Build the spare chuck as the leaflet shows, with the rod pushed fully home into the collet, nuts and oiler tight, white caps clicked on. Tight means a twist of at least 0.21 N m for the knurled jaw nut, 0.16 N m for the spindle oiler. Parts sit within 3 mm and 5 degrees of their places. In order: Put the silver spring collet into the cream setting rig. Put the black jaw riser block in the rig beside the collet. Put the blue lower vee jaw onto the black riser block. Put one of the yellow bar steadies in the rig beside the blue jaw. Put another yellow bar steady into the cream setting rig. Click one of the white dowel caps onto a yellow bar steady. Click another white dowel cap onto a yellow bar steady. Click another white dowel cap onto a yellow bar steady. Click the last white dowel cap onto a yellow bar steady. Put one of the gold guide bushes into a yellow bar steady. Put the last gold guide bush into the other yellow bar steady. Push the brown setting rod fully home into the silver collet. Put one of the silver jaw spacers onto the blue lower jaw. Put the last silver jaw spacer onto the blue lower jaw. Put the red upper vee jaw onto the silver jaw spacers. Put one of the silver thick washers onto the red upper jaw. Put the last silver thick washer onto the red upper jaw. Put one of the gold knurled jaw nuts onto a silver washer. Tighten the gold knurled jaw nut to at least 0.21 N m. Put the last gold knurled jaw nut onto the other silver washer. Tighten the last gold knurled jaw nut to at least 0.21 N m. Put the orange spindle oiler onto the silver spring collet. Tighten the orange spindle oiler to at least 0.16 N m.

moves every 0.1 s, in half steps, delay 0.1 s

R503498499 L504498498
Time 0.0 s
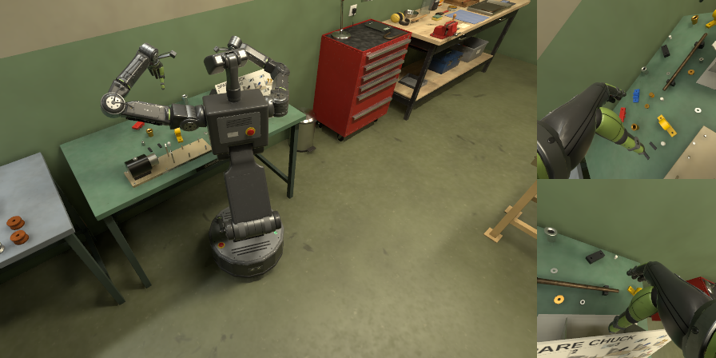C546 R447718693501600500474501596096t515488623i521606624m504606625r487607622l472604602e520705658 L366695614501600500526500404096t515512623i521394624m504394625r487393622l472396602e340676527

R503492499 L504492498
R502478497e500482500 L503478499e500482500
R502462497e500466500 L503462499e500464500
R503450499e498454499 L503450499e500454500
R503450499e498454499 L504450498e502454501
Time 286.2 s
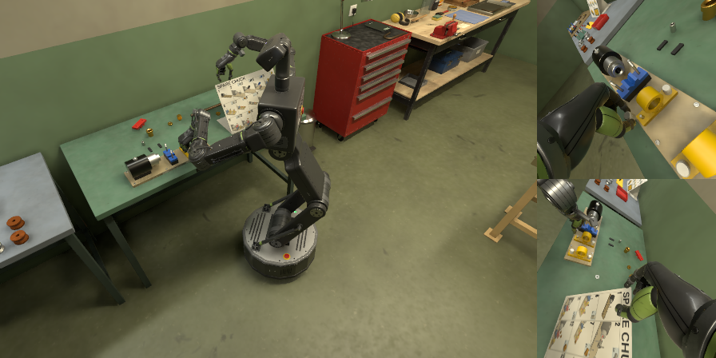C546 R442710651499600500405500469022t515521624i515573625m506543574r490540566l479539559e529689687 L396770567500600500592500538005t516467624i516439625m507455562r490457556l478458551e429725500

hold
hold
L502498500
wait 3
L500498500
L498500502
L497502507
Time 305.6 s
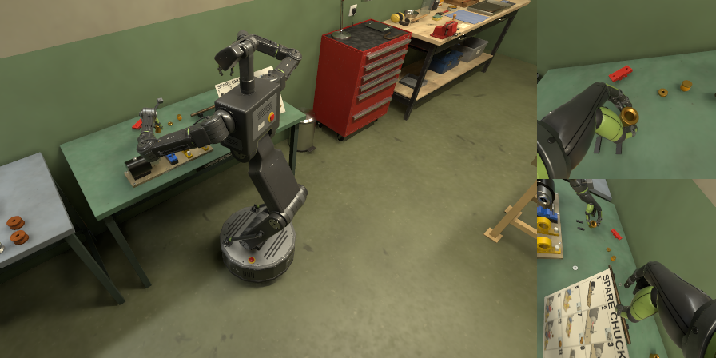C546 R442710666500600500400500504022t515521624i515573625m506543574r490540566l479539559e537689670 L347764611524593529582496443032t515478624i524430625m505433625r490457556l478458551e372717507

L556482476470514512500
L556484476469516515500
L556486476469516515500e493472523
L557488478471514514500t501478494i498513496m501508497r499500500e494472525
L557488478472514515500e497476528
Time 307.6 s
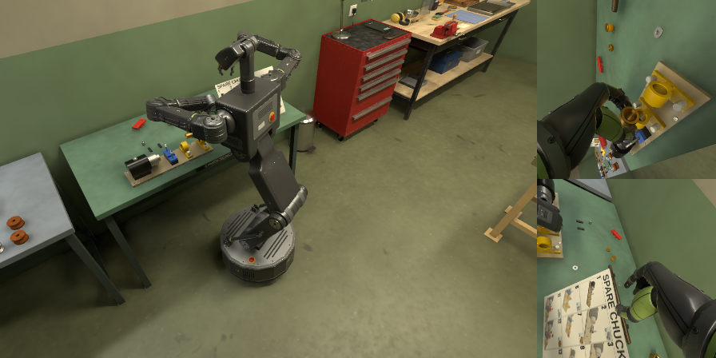C546 R442710667500600500400500504022t515521624i515573625m506543574r490540566l479539559e536689671 L398758587461574445559474424031t515478624i524430625m506433625r490457556l478458551e377692544

hold
hold
hold
hold
hold
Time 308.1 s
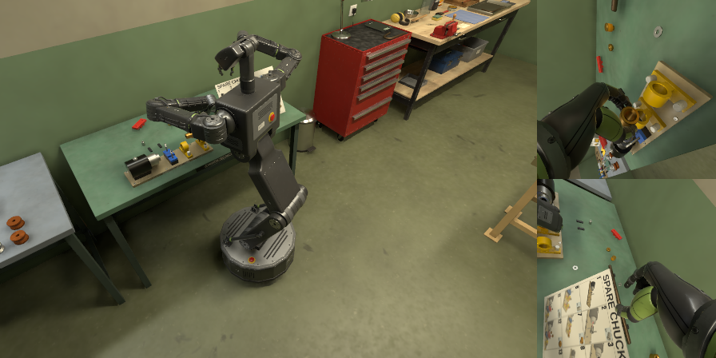C546 R442710667500600500400500504022t515521624i515573625m506543574r490540566l479539559e537689671 L398758587461574445559474424031t515478624i524430625m506433625r490457556l478458551e378692544

L501500497
Lt503478494i498513497
hold
hold
L499520498502496499500
L499540498503492498500
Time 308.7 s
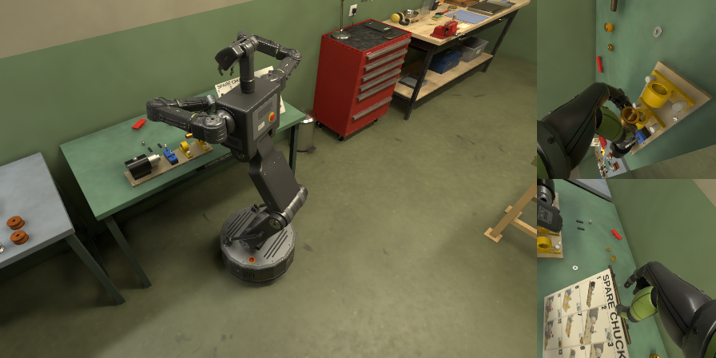C546 R442710666500600500400500504022t515521624i515573625m506543574r490540566l479539559e537689671 L398760587462574445560474424032t516478624i524430625m506433625r490457556l478458551e378694544

L499544498502494499500
L499538498502496499500
L502532499
L502526499
L501514497500500500500
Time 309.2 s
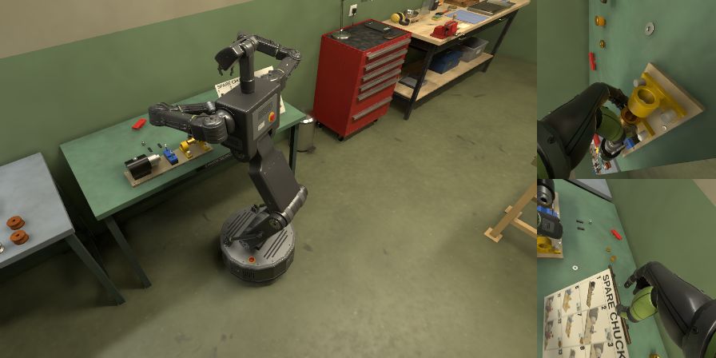C546 R442710666500600500400500504022t515521624i515573625m506543574r490540566l479539559e537689671 L398770588465575444563474426032t516478624i523430625m506433625r490457556l478458551e379701544

L501502497
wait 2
L500498496
L498498494
L496498493e501494502
L496496493
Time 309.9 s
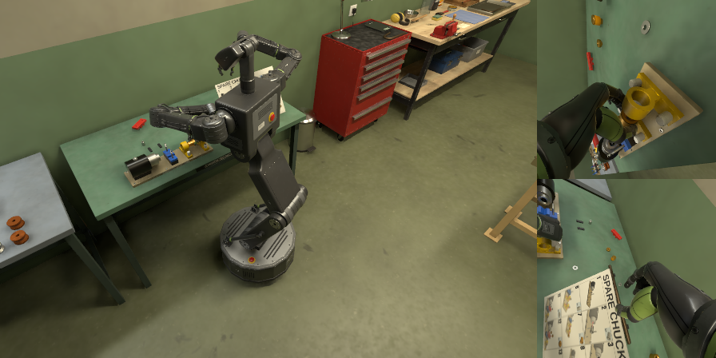C546 R442710666500600500400500504022t515521624i515573625m506543574r490540566l479539559e537689671 L397772587465575444562474426032t516478624i523430625m506433625r490457556l478458551e378701544

L496496493
L496498493
L496498493
L496496493
L496496493
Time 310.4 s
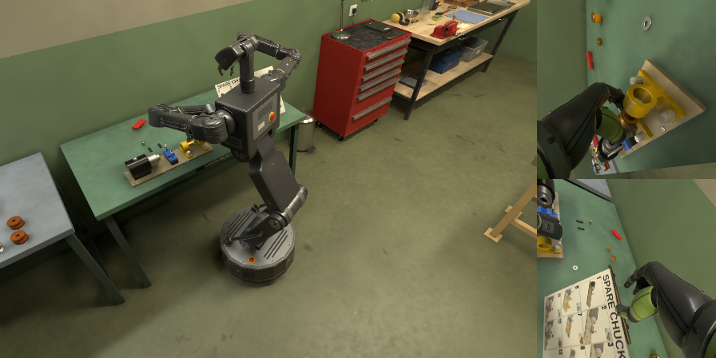C546 R442710666500600500400500504022t515521624i515573625m506543574r490540566l479539559e537689670 L396772586465575444562474426032t516478624i523430625m506433624r490457556l478458551e378700543

L496498493t501478495
L496498493
L494498494
L493498493
L492498491
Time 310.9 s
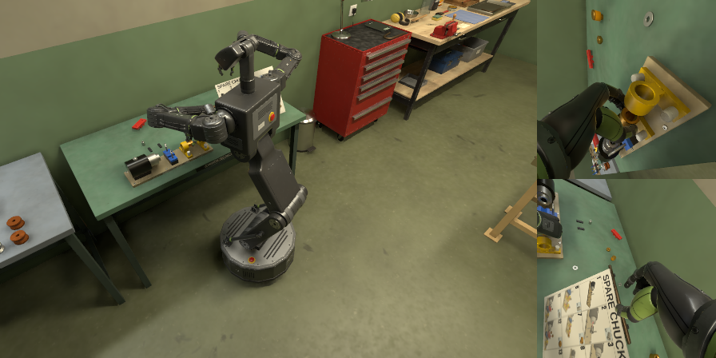C546 R442710666500600500400500504022t515521624i515573625m506543574r490540566l479539559e537689670 L394772585465575444563474426032t516478624i523430625m506433624r490457556l478458551e377700541

hold
L498498497
hold
hold
Lt500489498i499507499m500504499
Lt500499500i500500501m500501500
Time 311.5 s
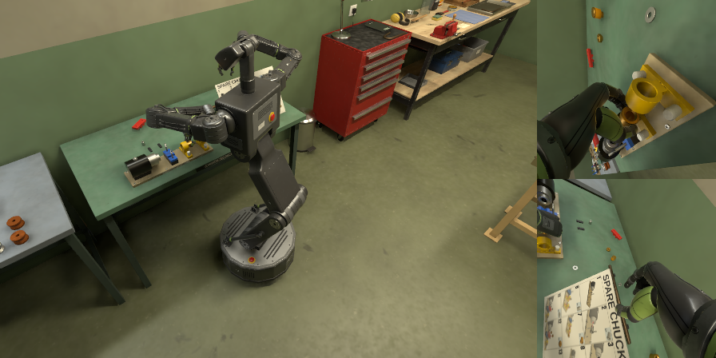C546 R442710666500600500400500504022t515521624i515573625m506543574r490540566l479539559e537689670 L393772584465575444563474426032t516478625i523430625m506433624r490457556l478458551e376699540

Lt500502500i500498500m500498500
Lt500504500i500496500m500496500
Lt500508499i500491499m500488500r500501502l500501501
Lm500488500r501503503l501503503
Lt500503500i500496500m500493501r500502506l501502505
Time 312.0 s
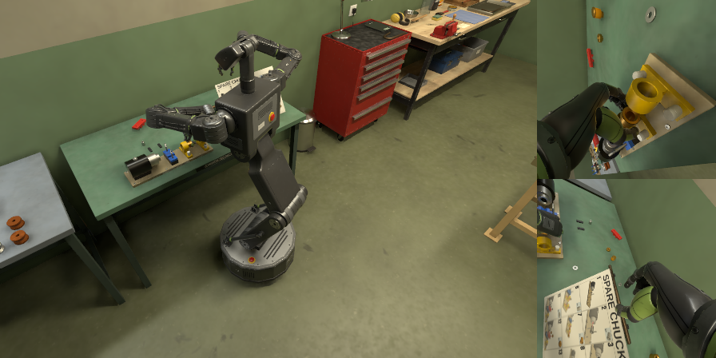C546 R442710666500600500400500504022t515521624i515573625m506543574r490540566l479539559e537689670 L393772584465575444563474426050t516487624i524421625m506422625r490459558l478460552e376699540

Lr500501504
L502498496505502497500l500500502
L506496498514504491500t499499500r500500502l500500502
L509496499521508489500r500500502
L509496499526510486500r500500502
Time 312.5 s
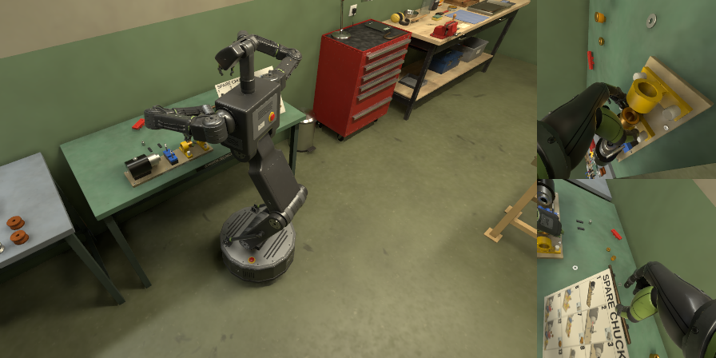C546 R442710667500600500400500504022t515521624i515573625m506543574r490540566l479539559e537689670 L395772585468582452559478422051t515486624i524421626m506421626r490460563l478461557e374699536

L509496499530512484500r500500502l500500502
L510496501530512484500r500500502e482498445
L510496501530512484500r500500502
L510496501530512484500l501500501
L509496499526510486500
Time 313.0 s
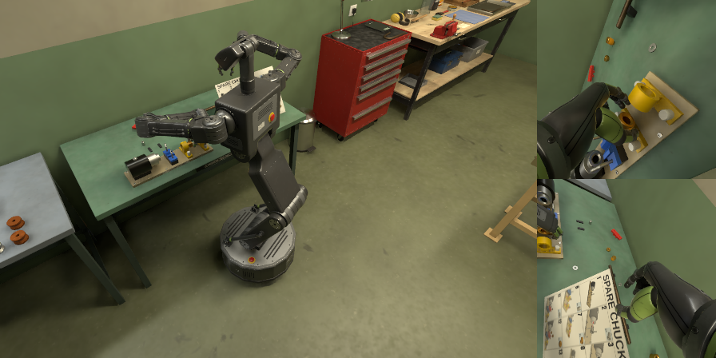C546 R442710666500600500400500504022t515521624i515573625m506543574r490540566l479539559e537689670 L398772587478595480547492412051t515486624i524421626m506421626r490460566l478461559e369700519

L506498498521508489500
L504498500515506490500
hold
hold
hold
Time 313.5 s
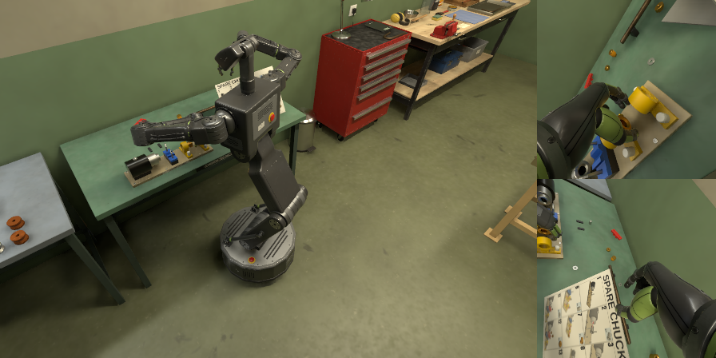C546 R442710667500600500400500504022t515521624i515573625m506543574r490540566l479539559e537689670 L399771587484598492542499409051t515486624i524421626m506421626r490460566l479461560e368702512

Lt500488500i500512500m500513500
hold
Lt500488500i500512500m500512500
Lt500497500
Lt500497500
Lt500498499i500502499m500502499
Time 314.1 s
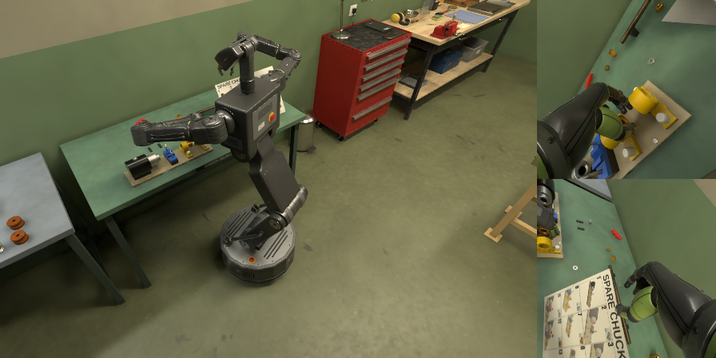C546 R442710666500600500400500504022t515521624i515573625m506543574r490540566l479539559e537689670 L399771587484598492542499409024t515474625i524435626m506435626r490460566l479461560e368702512

Lt501493498i500504498m500503498r500500498l500500498
L500498496t500498500i500499500m500500499r500501500l500499500
Li500498501r500500501l500500501
Li500498501m500498501r500500501l500500501
hold
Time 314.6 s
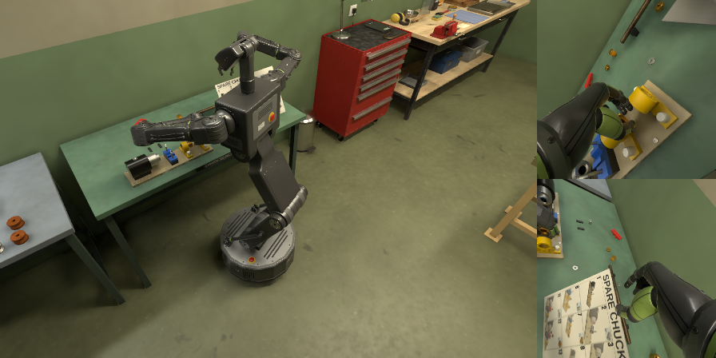C546 R442710666500600500400500504022t515521624i515573625m506543574r490540566l479539559e537689670 L399771587484598492543499409020t515471624i524435626m506436625r490460566l479461560e368702512

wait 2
L497498495
L493498493
L492498491
L492498491
L492498491
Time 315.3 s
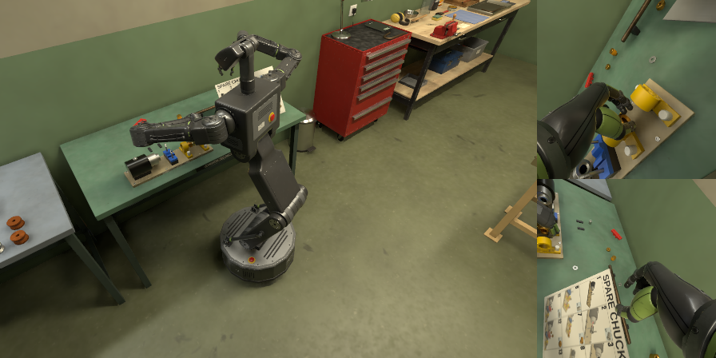C546 R442710666500600500400500504022t515521624i515573625m506543574r490540566l479539559e537689670 L397771586484598492542499409020t515470624i524435626m506435625r490460566l479461560e368702509

L491500489
L491500489
L491498489e498490489
L492498491501502502500t500501500
L493498493
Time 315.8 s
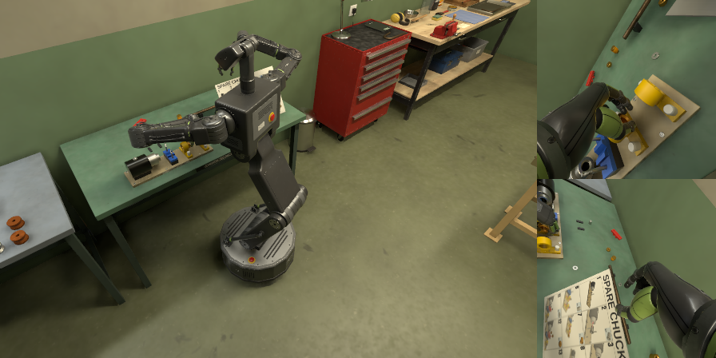C546 R442710666500600500400500504022t515521624i515573625m506543574r490540566l479539559e537689670 L394771584483598492542500409020t516470624i524435626m506435625r490460566l479461560e368700506

L492500491
L491498489
L501498497500500500500t498501500
L502500499t497501501
Lt497501501m499501500
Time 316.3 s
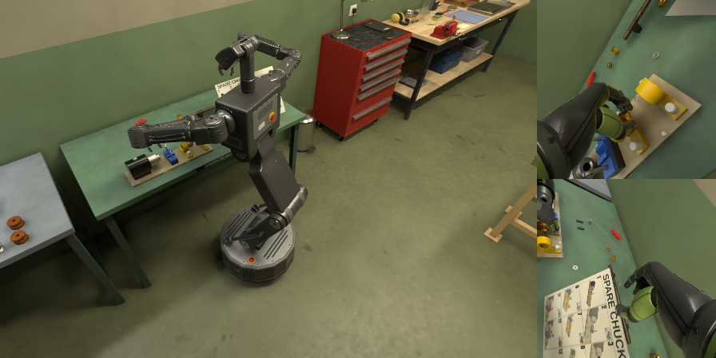C546 R442710666500600500400500504022t515521624i515573625m506543574r490540566l479539559e537689671 L394771584484598492541500409020t516470625i524435626m507435625r490460566l479461560e368700505

hold
Lt497502500
hold
Lt497503499i500499500m500500499
L504480500500498500500t497505499i500497500m500498499
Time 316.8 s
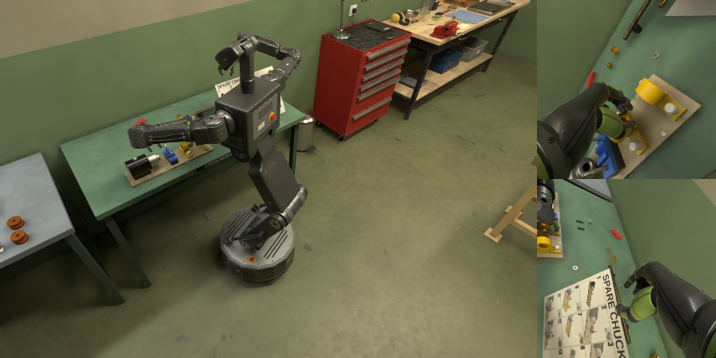C546 R442710667500600500400500504022t515521624i515573625m506543574r490540566l479539559e537689670 L394771584484598492541500409020t516470624i524435626m506435625r490460566l479461560e368700505

L510452505t497506500m500497500
L507424500t497505500
L498410485501500497500t500501500e497440476
L479412463t502498500e501438438
L464420442502500496500e511444405
